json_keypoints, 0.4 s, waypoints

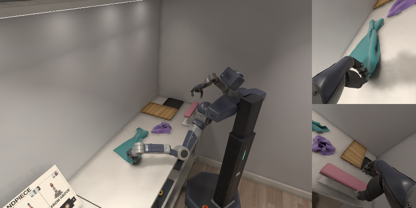R 441 -80 261, 0 0 -100, 91 41 0, 61, tips 15 9 125, 24 84 125, 6 85 125, -10 40 66, -21 39 60. L 248 693 47, 0 1 -100, -99 10 0, 0, tips 15 -41 124, 24 -54 125, 8 -53 125, -10 -43 56, -22 -42 51. Base. Camera -738 1222 1179, 70 -50 -51, -57 -82 2
{"right": {"points": [440.7, -79.9, 380.9, 404.4, -96.9, 260.9, 477.7, -63.5, 261.0], "thumb": [14.6, 8.9, 124.6], "index": [24.0, 84.5, 124.9], "middle": [6.2, 84.6, 125.1], "ring": [-10.0, 40.0, 66.1], "little": [-21.4, 38.9, 60.0]}, "left": {"points": [248.1, 691.9, 167.2, 237.9, 693.6, 47.3, 257.8, 691.5, 47.2], "thumb": [15.0, -40.7, 124.4], "index": [24.2, -53.6, 124.8], "middle": [7.6, -52.9, 124.5], "ring": [-10.0, -43.0, 55.9], "little": [-22.0, -41.9, 50.9]}, "base": [0.0, 0.0, 0.000]}

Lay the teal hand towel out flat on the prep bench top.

{"right": {"points": [440.4, -80.1, 380.8, 404.7, -97.4, 260.6, 477.8, -62.8, 261.1], "index": [23.9, 84.8, 125.0], "middle": [6.2, 84.8, 125.0], "ring": [-10.0, 40.0, 66.2], "little": [-21.2, 38.9, 60.0]}, "left": {"points": [262.3, 676.7, 166.8, 252.4, 678.2, 46.8, 272.2, 676.0, 46.8], "thumb": [18.7, -69.1, 110.6], "index": [21.0, -41.4, 119.2], "middle": [5.5, -41.2, 117.8], "ring": [-10.2, -43.3, 55.8], "little": [-21.5, -41.5, 51.3]}, "base": [-2.9, 10.1, 0.015]}
